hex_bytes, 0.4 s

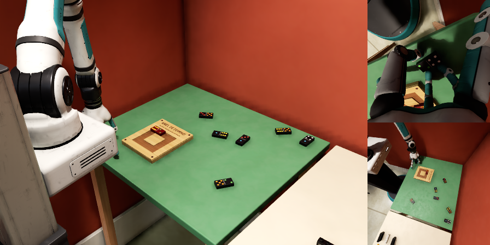R -331 761 1098, 0 100 0, 55 1 84, 44, tips 0 -30 146, 113 -36 129, 17 24 146, -18 24 146, -113 -36 129. Base. Camera 1535, -2 53 85, 100 3 0

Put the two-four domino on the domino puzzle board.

8058057E7800800800C608008407FF8008008007D97CC80281A7D97FF800800800800800800
